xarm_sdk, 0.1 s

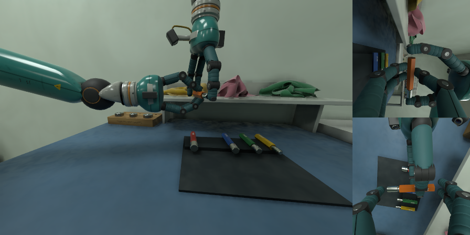R 485 104 1005, 0 0 -100, 84 54 0, 111, tips 0 -65 145, 12 63 147, -12 63 147. L 495 118 999, 54 -84 0, 0 0 100, 8, tips 0 12 145, 12 -13 146, -12 -13 146. Base. Head 24 14. Camera 188 38 1015, 88 40 -25, 41 -91 0
right.set_servo_cartesian([484.7, 103.6, 1004.8, 179.9, -0.2, 122.3])
right.set_gripper_position(749)
right.move_thumb(0.0, -64.9, 145.3)
right.move_index(11.5, 63.1, 146.9)
right.move_middle(-11.5, 63.4, 146.8)
left.set_servo_cartesian([495.0, 117.6, 999.4, 90.1, -0.1, 32.6])
left.set_gripper_position(57)
left.move_thumb(0.0, 12.2, 144.9)
left.move_index(11.5, -13.3, 146.3)
left.move_middle(-11.5, -13.4, 146.5)
base.move(0.0, 0.0, 0.0)
head.move(24.1, 14.2)

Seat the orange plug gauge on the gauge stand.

right.set_servo_cartesian([487.4, 97.5, 1007.8, 179.9, -0.2, 122.3])
right.set_gripper_position(751)
right.move_thumb(0.0, -64.8, 145.4)
right.move_index(11.5, 63.5, 146.8)
right.move_middle(-11.5, 64.6, 146.7)
left.set_servo_cartesian([495.0, 117.5, 999.5, 90.2, -0.1, 32.7])
left.set_gripper_position(0)
left.move_thumb(0.0, -12.4, 131.3)
left.move_index(11.5, 6.0, 137.8)
left.move_middle(-11.5, 6.9, 137.1)
